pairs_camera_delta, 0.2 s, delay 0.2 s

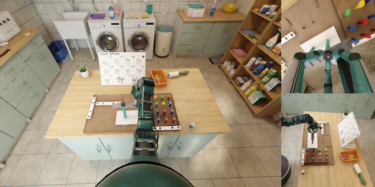R -8 61 848, 1 66 75, 55 63 -55, 30, tips 0 -24 151, 19 11 151, -20 12 152. Base. Head 5 49. Camera 1735, 0 -66 -75

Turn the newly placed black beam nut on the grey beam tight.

position x=+1 y=-1 z=+0 rotation rx=-0.3 ry=-35.1 rz=-39.5 grip=+1 thumb thumb_x=+0 thumb_y=+2 thumb_z=+1 index index_x=+0 index_y=+0 index_z=+2 middle middle_x=+2 middle_y=-1 middle_z=+1
